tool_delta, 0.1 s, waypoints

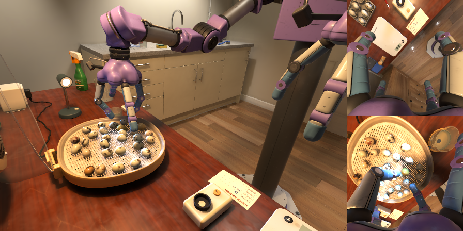R -166 294 583, -5 100 -4, 88 7 46, 44, tips 0 -32 179, 146 0 157, 0 32 179, -146 0 157. L 294 133 295, 0 100 0, -58 0 81, 195, tips 0 110 179, 110 0 179, 0 -110 179, -110 0 179. Camera 420, 2 45 89, 100 -4 0

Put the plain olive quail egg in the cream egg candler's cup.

R498499503494502501499t500500500i500500501m500499501r500500501 L500500500500500500500
